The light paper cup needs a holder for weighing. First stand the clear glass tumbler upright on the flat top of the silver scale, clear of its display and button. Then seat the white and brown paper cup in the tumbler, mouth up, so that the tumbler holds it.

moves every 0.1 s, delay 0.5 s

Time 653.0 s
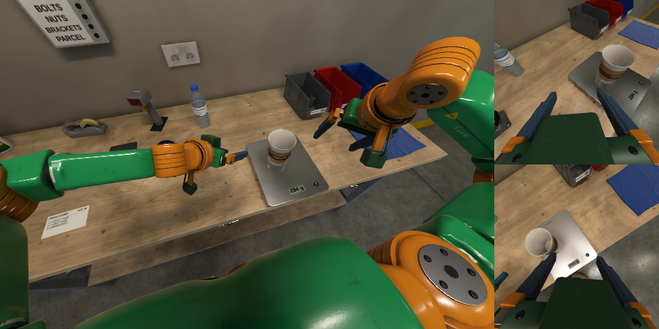C555 R553581324504591542593512464080e587550275 L486600332536566566590495456080e420546270

R499500498
hold
hold
R500499498
hold
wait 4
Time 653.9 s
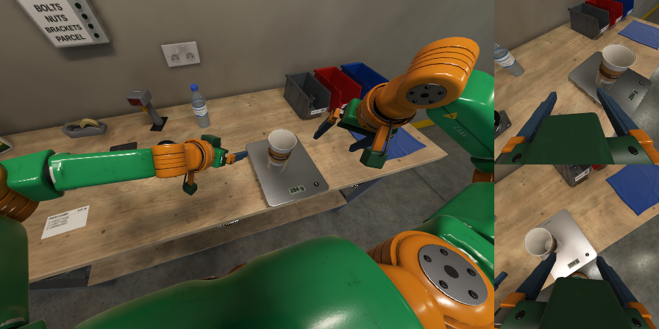C555 R553581323504591541593512464080e587550275 L486600332536566566590495456080e420546270

hold
hold
hold
hold
hold
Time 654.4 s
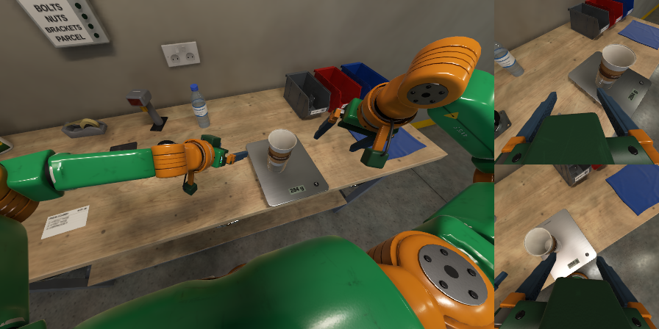C555 R553581323504591542593512464080e588550275 L486600332536566566590495456080e420546270

hold
hold
hold
hold
hold
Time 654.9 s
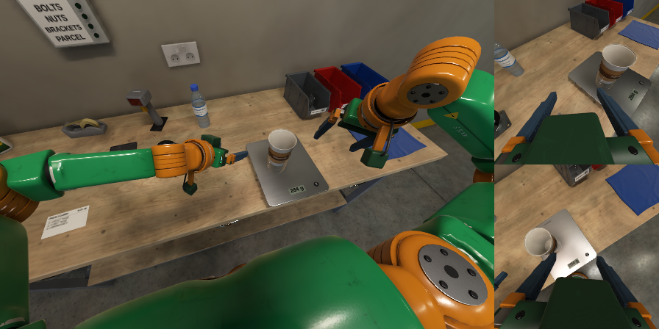C555 R553581323504591542593512464080e588550275 L486600332536566566590495456080e420546270

done
